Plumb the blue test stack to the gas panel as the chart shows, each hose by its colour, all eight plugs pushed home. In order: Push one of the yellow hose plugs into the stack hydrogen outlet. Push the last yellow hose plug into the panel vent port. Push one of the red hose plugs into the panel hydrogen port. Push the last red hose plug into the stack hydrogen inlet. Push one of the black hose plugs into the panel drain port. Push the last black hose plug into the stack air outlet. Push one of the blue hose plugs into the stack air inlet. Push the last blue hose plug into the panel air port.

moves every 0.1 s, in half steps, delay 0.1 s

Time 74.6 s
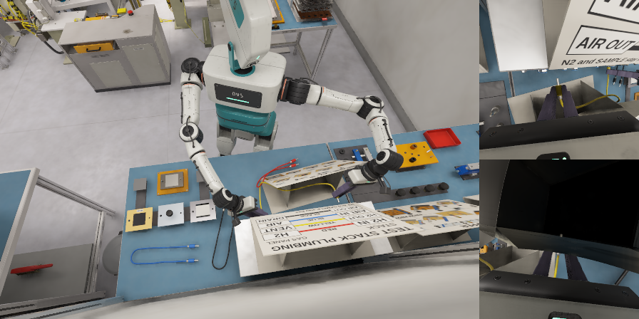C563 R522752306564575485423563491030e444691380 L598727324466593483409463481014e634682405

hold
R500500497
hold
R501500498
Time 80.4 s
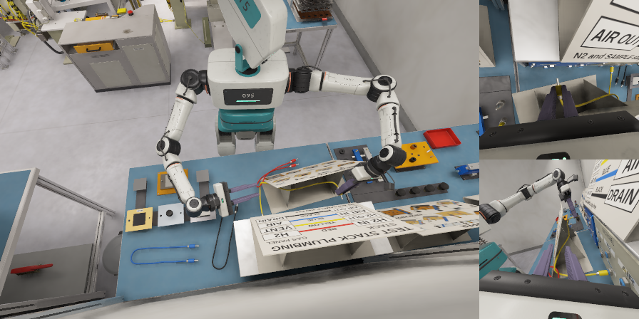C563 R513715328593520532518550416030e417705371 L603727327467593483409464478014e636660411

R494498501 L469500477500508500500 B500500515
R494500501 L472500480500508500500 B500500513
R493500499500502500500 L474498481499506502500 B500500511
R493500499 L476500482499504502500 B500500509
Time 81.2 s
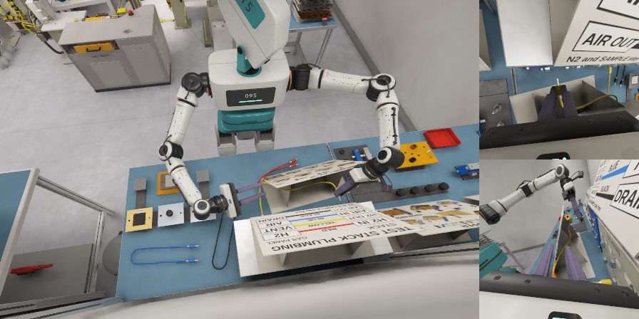C563 R519715328591520536522550416030e420705366 L600727325467593483409463480014e633658409

R493500499500502500500 L493500496
L497498497
L498500499
L500500500500502500500
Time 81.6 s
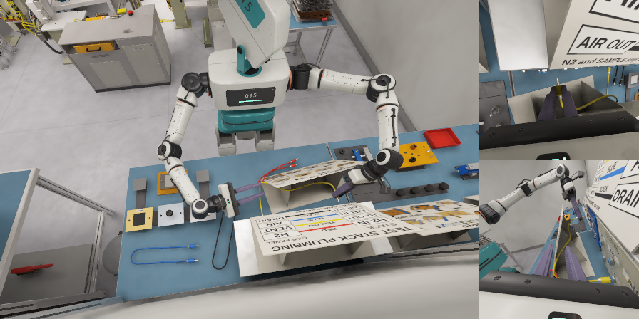C563 R517715328592520535521550416030e418705367 L598727324466593483409463481014e632656408

L498500499
hold
hold
hold
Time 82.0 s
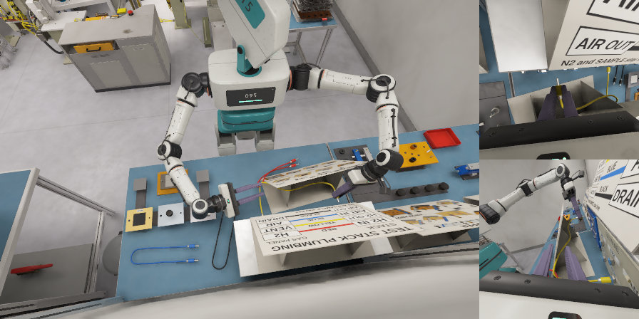C563 R517715328592520535521550416030e418705367 L598727323466593483409463482014e632656407

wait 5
R510502503
R524504509
R537508515
R546510517
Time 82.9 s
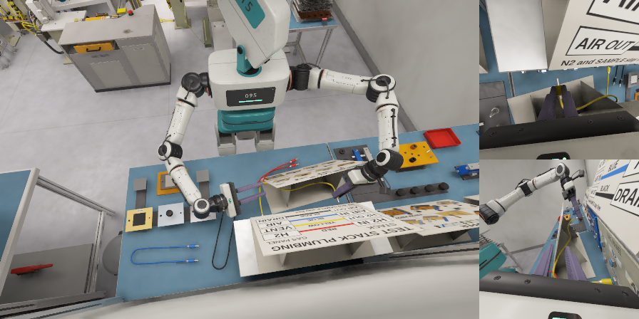C563 R520715329592520535521550416030e419706367 L598727323466593483409463482014e632656407

R549510519
R549510519502500501500
R540508515
R528506510
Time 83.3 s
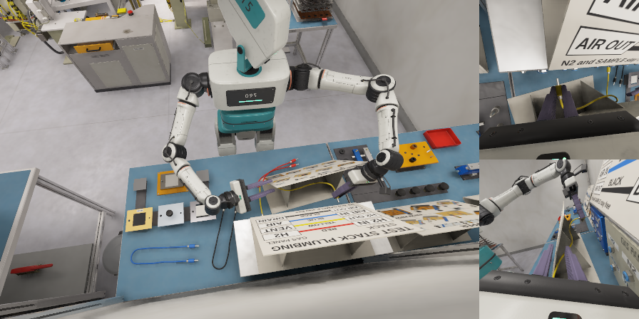C563 R530718333591520535521551416030e424709367 L598727323466593483409463482014e632656407

R513504506
hold
hold
hold
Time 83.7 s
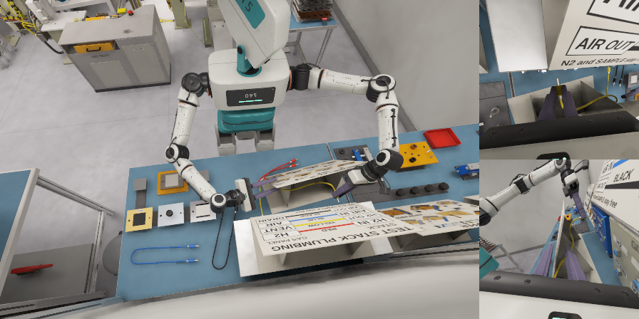C563 R534719335591520535521551417030e426709367 L598727323466593483409463482014e632656407

R500500500500500500470
hold
hold
hold
hold
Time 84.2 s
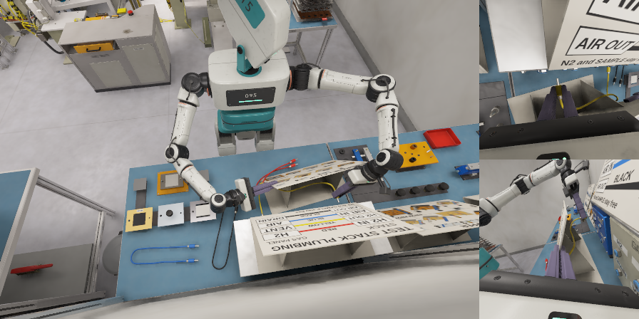C563 R534718335591520535521551417003e426709367 L598727323466593483409463482014e632656407

hold
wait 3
R493502499
R486502499e486494501
R480502499
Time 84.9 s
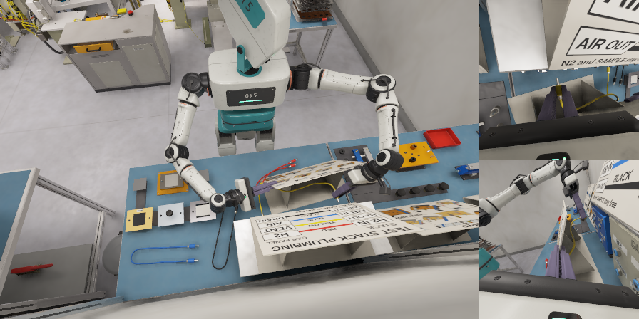C563 R533718335592520535521551417002e425709367 L598727323466593483409463482014e632656407

R480502499
R480502499
R479502501
R479502501
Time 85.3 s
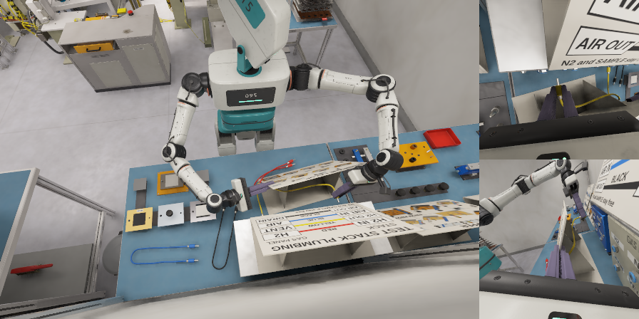C563 R529718334592520535520551417002e422709367 L598727323466593483409463482014e632656407

R479502501
R480500499
R480500499500498500500
R480500499
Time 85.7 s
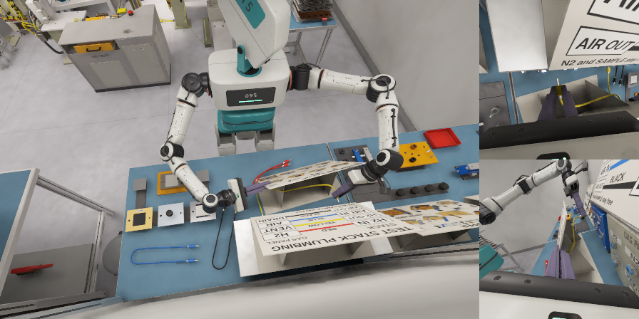C563 R526718334592520535521551417002e420709368 L598727323466593483409463482014e632656407

R480500499
R480500499
R477500499500498500500
R477500499
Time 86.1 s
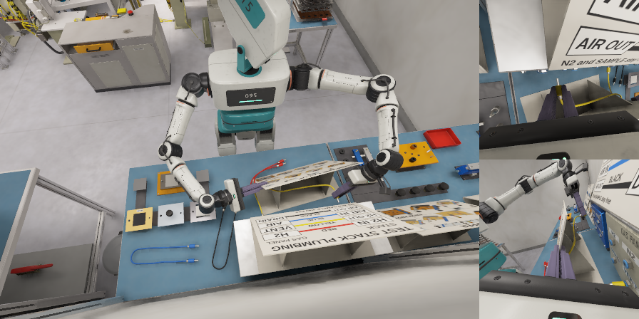C563 R522718334591520535521551417002e418709369 L598727323466593483409463482014e632656407

R479500501
R482500500
R482498500
hold
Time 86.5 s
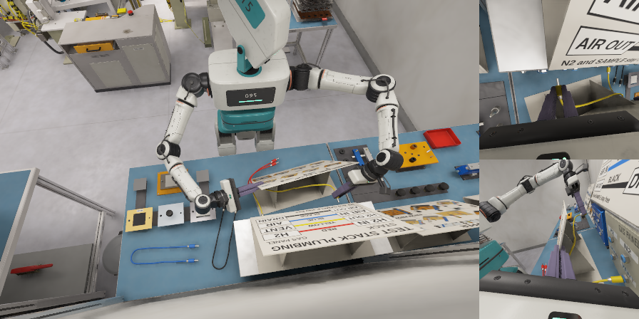C563 R518718334591520536521551417002e416709370 L598727323466593483409463482014e632656407

hold
R497498500
R497500500500498500500
hold
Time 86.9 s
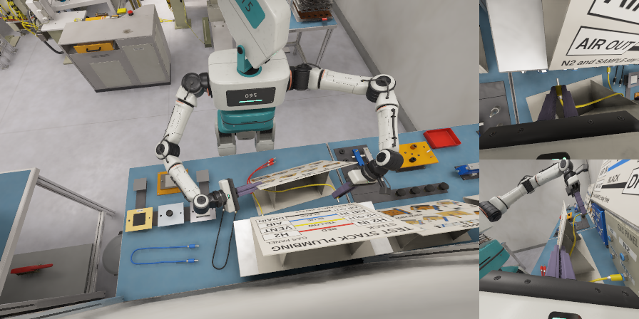C563 R517718334591520536521551417002e415709370 L598727323466593483409463482014e632656407

hold
hold
L504506501499500504500
L509512502500500510500
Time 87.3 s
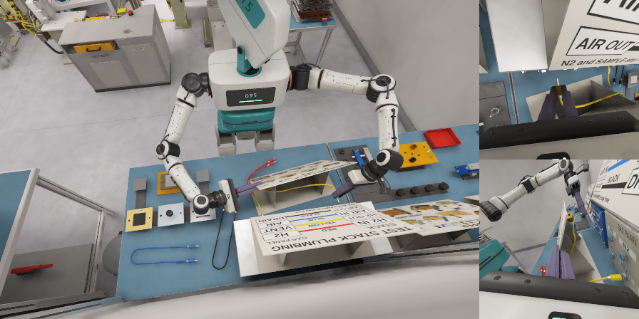C563 R517718334591520536522551417002e415709370 L598727323466592483409463482014e632656407

L512520502497498516500
L514524501496496520500
L519526502497498523500
L520526501497498523500
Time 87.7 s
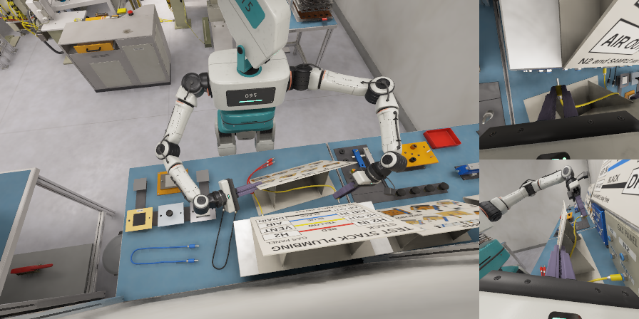C563 R517718334591520536521551417002e415709370 L601732324454587481415451481014e634661409

L514528501497498523500
L507528501495496522500
L499526502495496522500
L491524498493498521500
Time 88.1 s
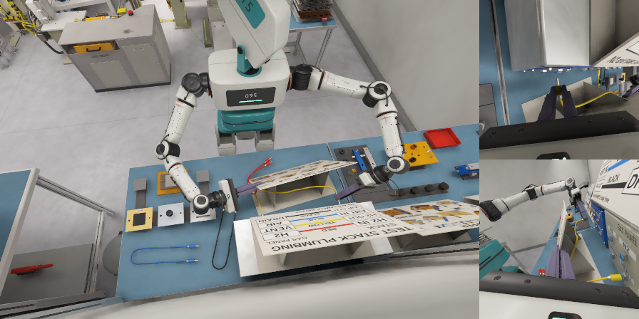C563 R517718334591520536521551417002e415709370 L603738324441577477425436481014e636668411

L488526498493498521500
Re501498498 L487526500493498521500e502540507
L486524499492498522500
L484524500492498522500e499542507
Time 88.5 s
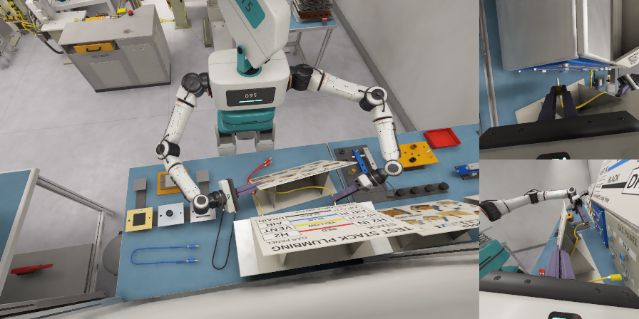C563 R517718334591520536521551417002e415709370 L600744324430565472437424483014e636675412

L478522498492498519500
L473522498492498516500e498538506
L465520495491498514500
L463522495491500514500e495536503
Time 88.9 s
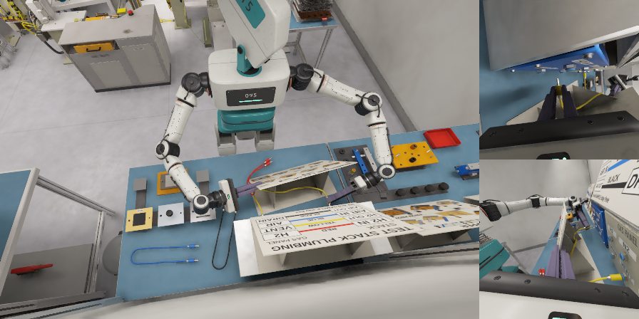C563 R517718334591520536521551417002e415708370 L595749323422553467448415488014e636684413

L461520494491500514500
L461518494491500511500e492538504
L459514493492500509500
L464514491496500507500e490530500
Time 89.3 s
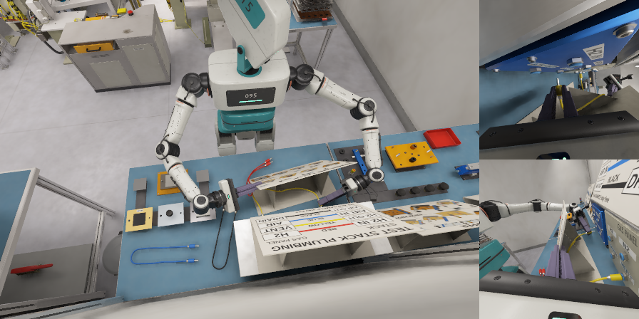C563 R517718334591520536521551417002e415709370 L586753321417543464456410494014e634692413

L469510490498500506500
L478506492
L490502497
hold
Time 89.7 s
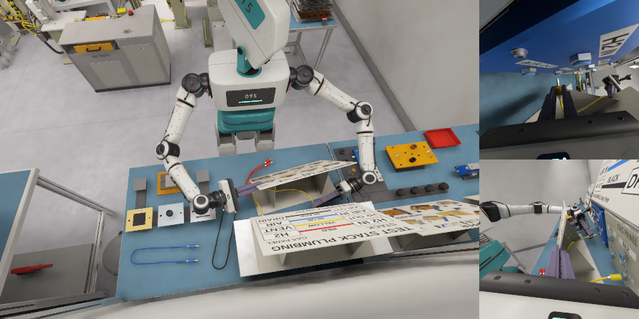C563 R517718334591520536521551417002e415709370 L580755319416540463459409495014e632697412

hold
hold
L498500496e496508499
L496498492
L496498489
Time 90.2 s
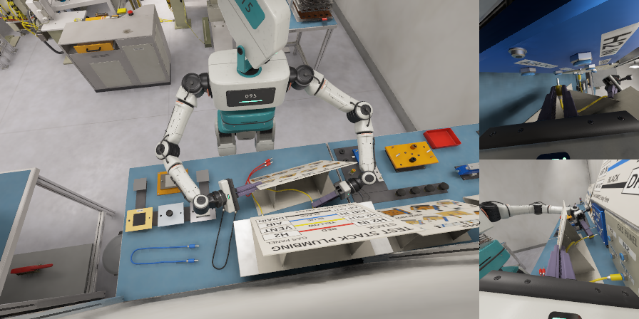C563 R517718334591520536521551417002e415709370 L580755319416540463459409495014e632698412

L498498490e493510496
L498498493
hold
hold
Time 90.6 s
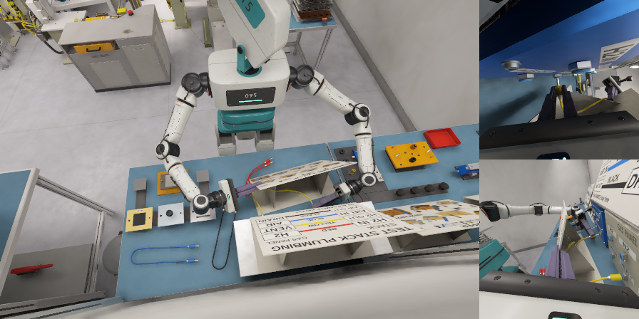C563 R517718334591520536521551417002e415708370 L579755317416540463459409495014e631699410

L501500496
L502500491
L503500484
L504500480
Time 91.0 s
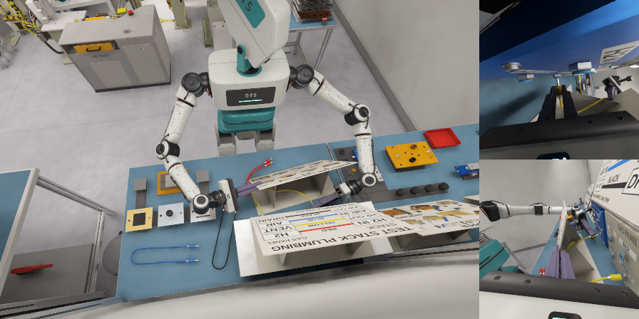C563 R517718334591520536521551417002e415708370 L579755317416540464459409495014e630700410

L503500477
L503500474
L504500473
hold
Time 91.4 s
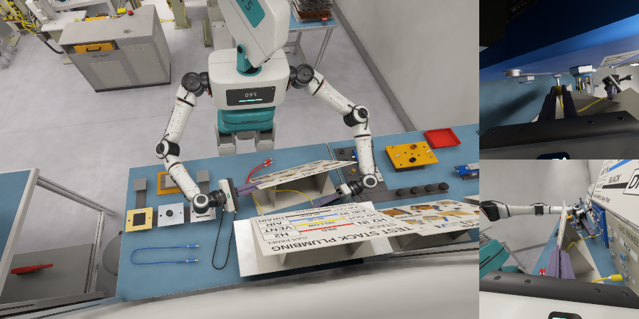C563 R517718335591520536521551417002e415708370 L579755317415540466459409495014e629700408

L504500470
hold
hold
hold
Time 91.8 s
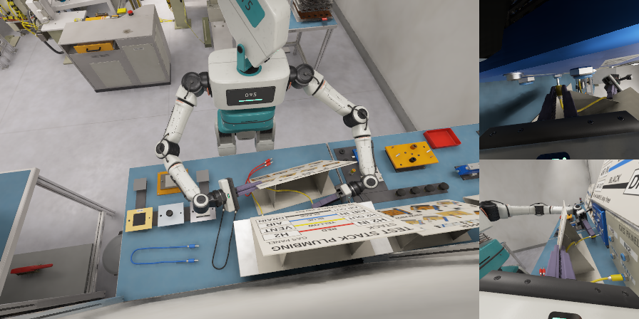C563 R517718335591520536521551417002e415708370 L579755317414540467459409495014e628700407

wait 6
L503500474
L501500480
L500500487e507506516
L499500492
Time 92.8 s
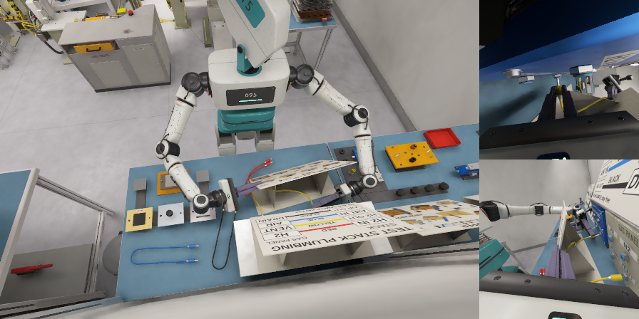C563 R517718334591520536521551417002e415708370 L579755317415540465459409495014e629700408

L501498496
L504496495e501506508
L505496497
hold
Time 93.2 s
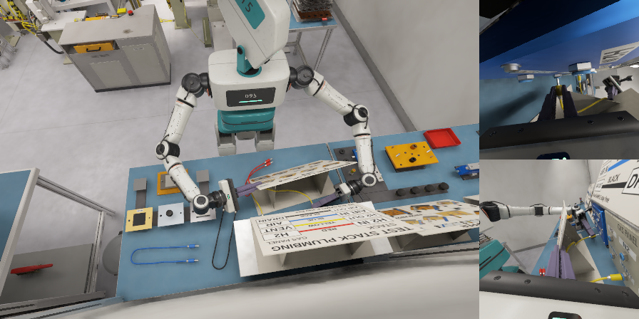C563 R517718334591520536522551417002e415709370 L579755317416540464459409495014e630701411

hold
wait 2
L502498501
L503498503e501506511
hold
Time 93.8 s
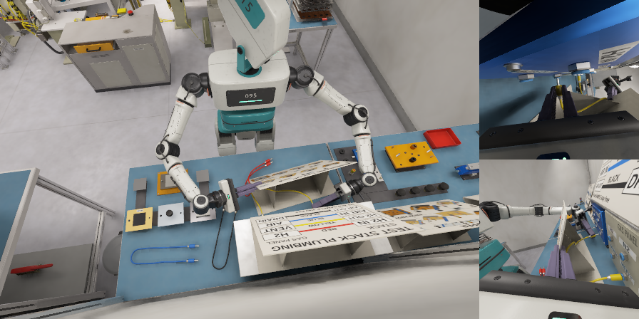C563 R517718334591520536522551417002e415709370 L580754317416540463459409495014e630702411

L502500501
L501500496500500500500e496510499
L501500493
L501502493
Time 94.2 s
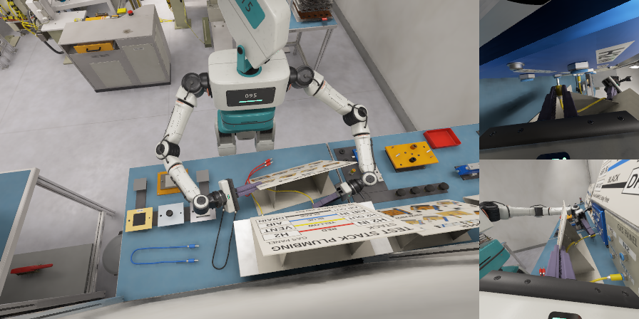C563 R517718334591520536522551417002e415709370 L580754317416540463459409495014e630703412

L504500493
L503500490
L504500493
L504500493
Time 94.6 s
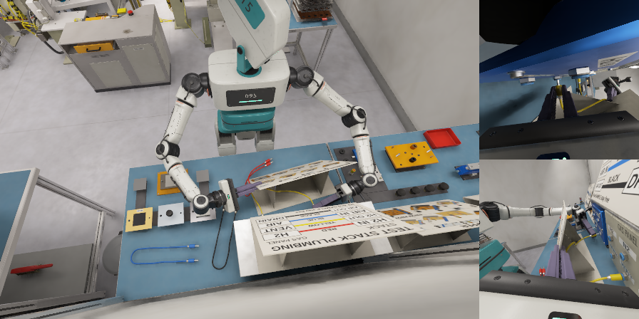C563 R517718334591520536522551417002e415709370 L580754316416540463459409495014e629704411

L503500490
L505500488
L503500490
hold
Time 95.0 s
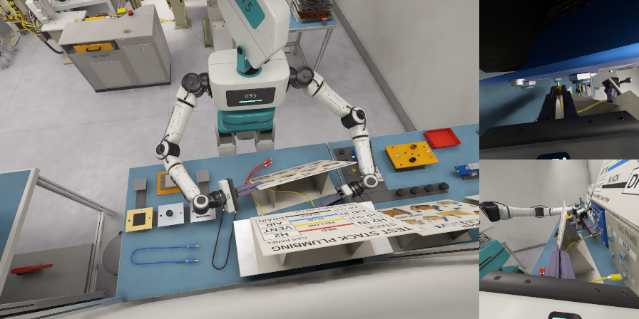C563 R517718334591520536522551417002e415709370 L580754315416540464459409495014e628704409

hold
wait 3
L503500490
L504500485
L505500481
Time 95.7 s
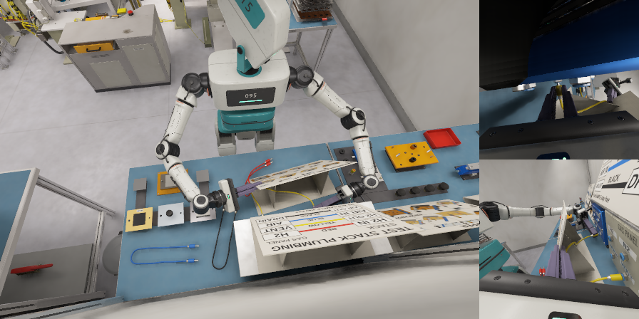C563 R517718334591520536522551417002e415709370 L581754314416540464459409495014e627705408

L505500481
L505500481
L504500483
L505500481
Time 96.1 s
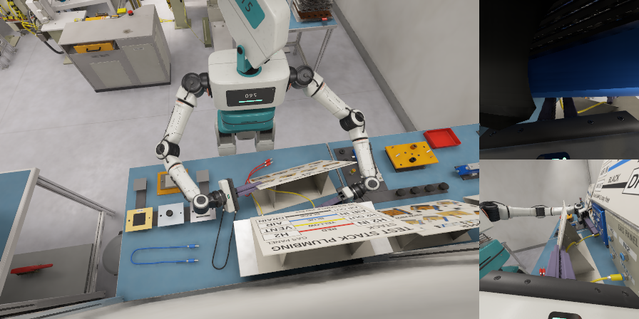C563 R517718334591520536522551417002e415709370 L581754313415540465459409495014e626705406

L505500478
L506500477
hold
L506500474
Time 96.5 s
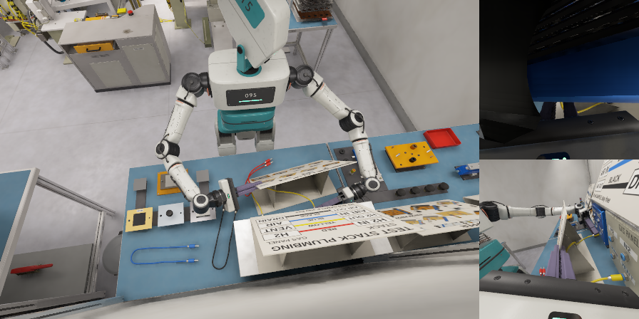C563 R517718335591520536521551417002e415709370 L581754313415540466459409495014e625705405

hold
hold
L505500478
L505500481
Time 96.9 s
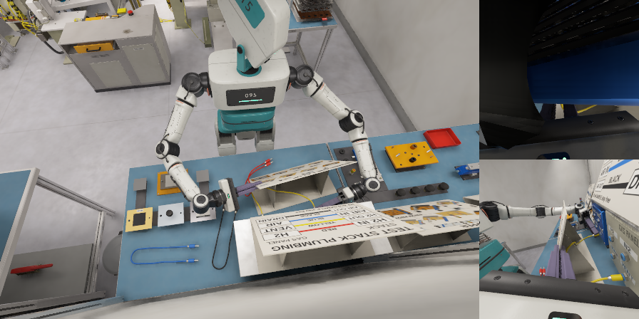C563 R517718335591520536521551417002e415709370 L581754313415540466459409495014e625705405

L504500485
L503500490
L502502494
L503502497
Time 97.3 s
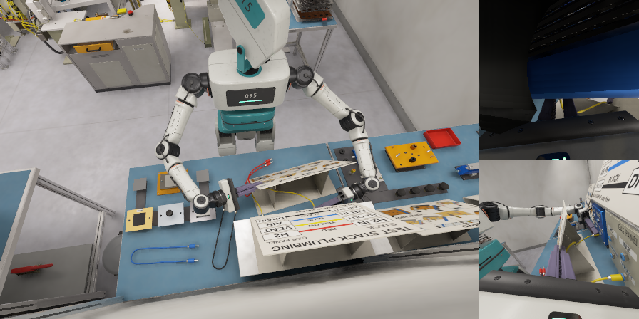C563 R517718334591520536522551417002e415709370 L581754313415540465459409495014e626705406

L502502501
L501500506
hold
hold
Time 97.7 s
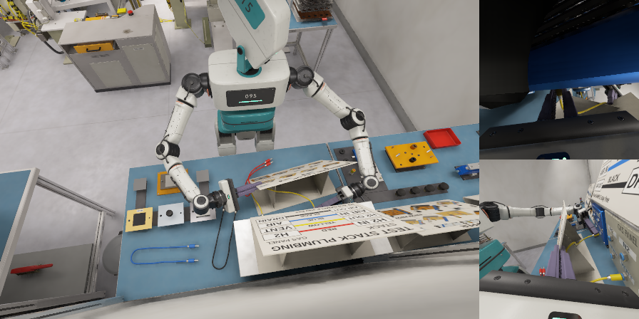C563 R517718334591520536522551417002e415709370 L581754313416540463459409495014e627705408

L500500500500500500500
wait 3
L500500503500500500515
L502500504500500500514
hold
L502500507
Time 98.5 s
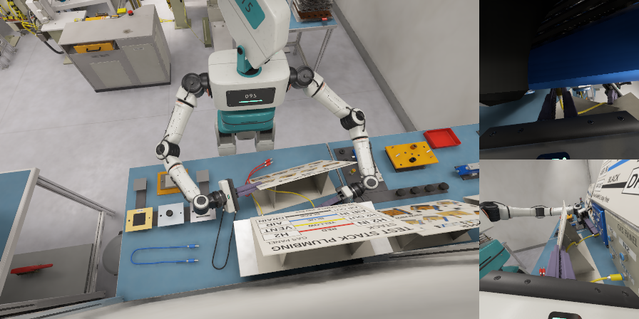C563 R517718334591520536522551417002e415709370 L581754313416540462459409495014e627705408

hold
L500500500
hold
hold
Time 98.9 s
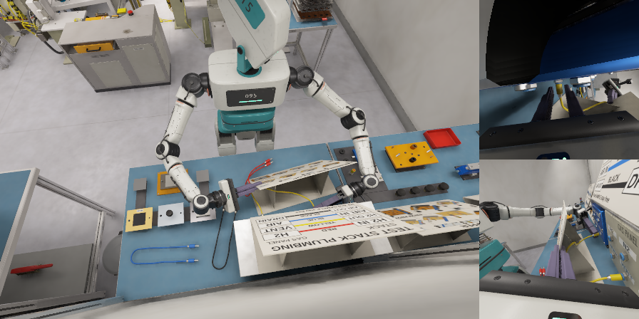C563 R517718334591520536522551417002e415709370 L581754314416540462459409495028e628705409

hold
L501500498
hold
hold
L512494507
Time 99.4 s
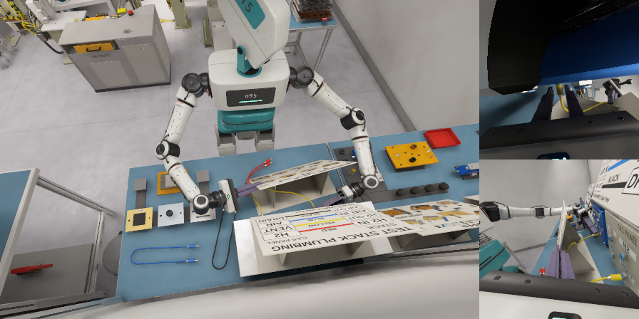C563 R517718334591520536522551417002e415709370 L581754313416540463459409495028e627705409

L527486517
L547478525503500497500
L558472527504500493500
L565468525506500489500
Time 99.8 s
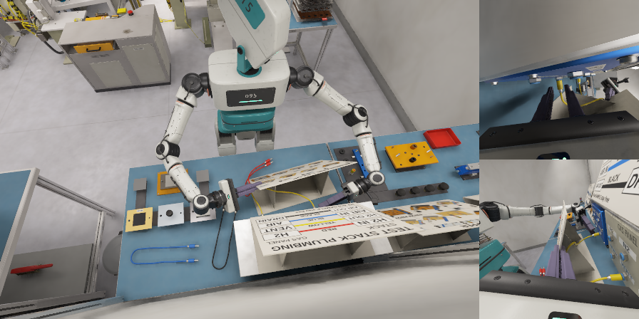C563 R517718334591520536522551417002e415709370 L589751317417542463457410494028e630703412

L566468523507502485500
L566468523508502484500
L566466523507500482500
L563462524507500479500
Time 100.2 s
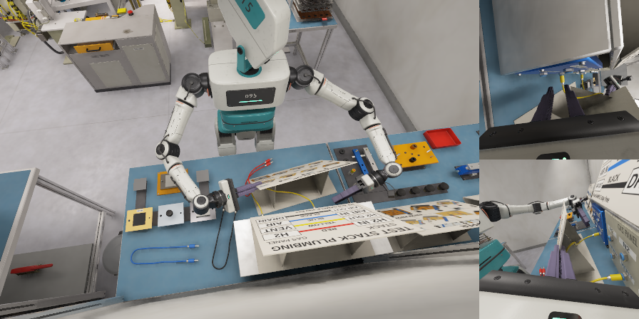C563 R517718334591520536522551417002e415709370 L603744323422553466448415489028e634696415

L559456523506502477500
L555452522506502474500e514456509
L553450520506502474500
L552448522506502474500
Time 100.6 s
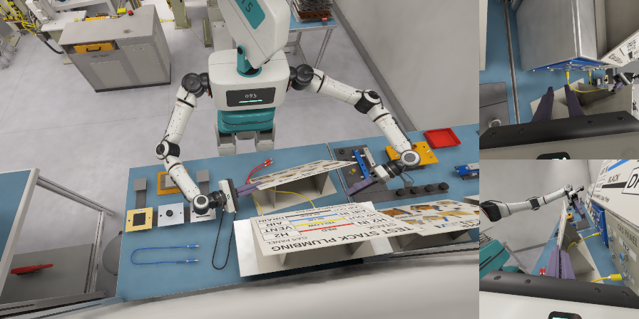C563 R517718334591520536522551417002e415709370 L616734328433567469433427486028e638687419

L549446522504502473500
L538444526504500473500
L526444532504498473500
L512444536502498473500
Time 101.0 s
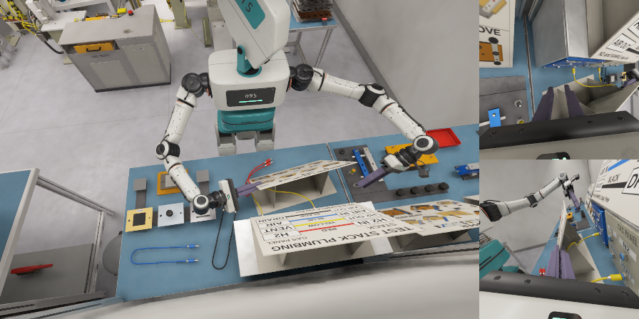C563 R517718334591520536522551417002e415709370 L626722334448581472420443484028e639680421

L498442540500496474500
L494440542500496474500
L496440543500496474500
L493442543502496476500
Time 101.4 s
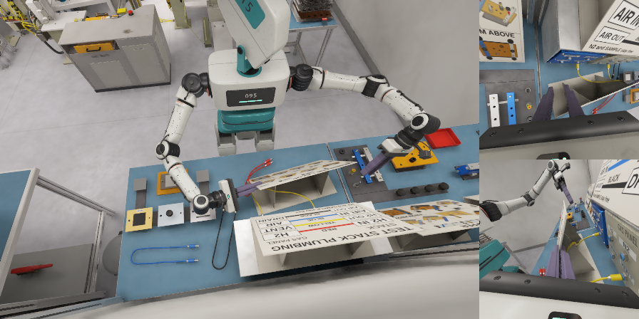C563 R517718334591520536522551417002e415709370 L626708343467590471410461481028e641675429

L489446545502496476500
L477458546503496477500
L467470550507494479500
L458478554508494481500
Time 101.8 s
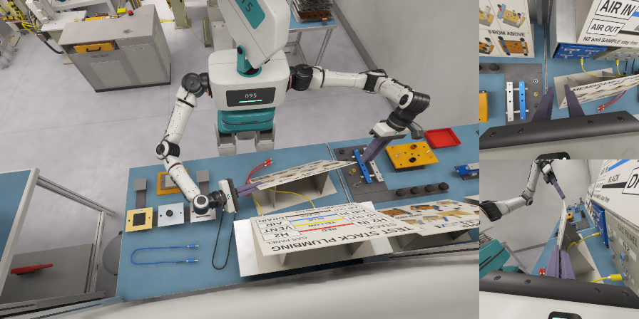C563 R517718334591520536522551417002e415709370 L623698353486595472405479476028e642672433

L453484557507494482500
L452486559508494484500
L454486556508496484500e496486486
L462488544507498488500e496476492
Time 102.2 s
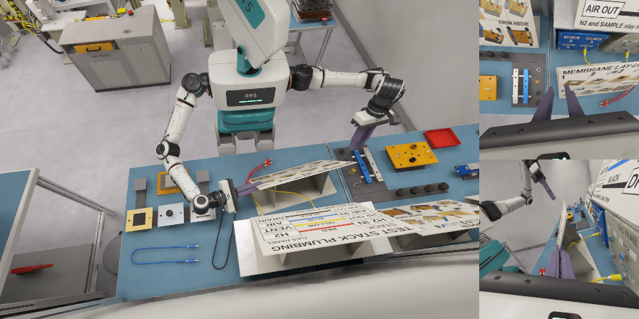C563 R517718334591520536522551417002e415709370 L613694365501597476405494470028e642671433

L473492532505498491500e497472500
L485498519504498495500
L495500506
hold
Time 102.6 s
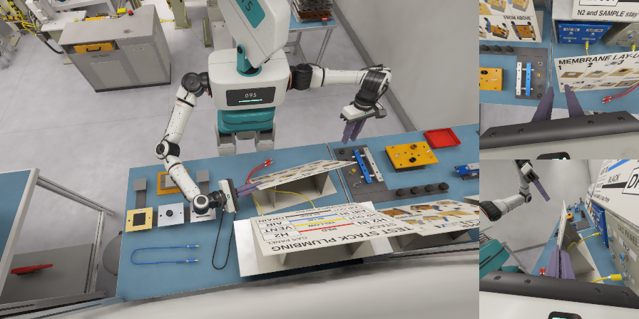C563 R517718334591520536522551417002e415708370 L608692371508597479405501468028e642666433

hold
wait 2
L498500499
hold
hold
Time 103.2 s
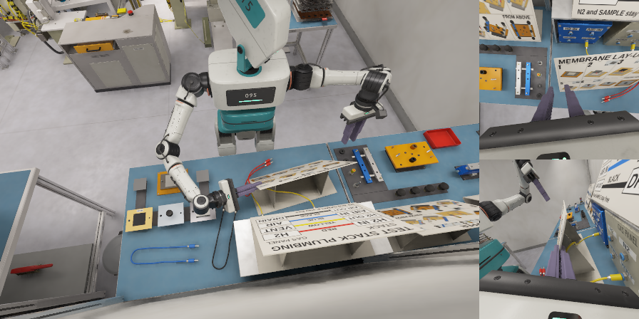C563 R517718334591520536522551417002e415708370 L608692371508598479405501469028e642666432

hold
R498498506500500500500
R495498512500502500500
R493498515500502500500
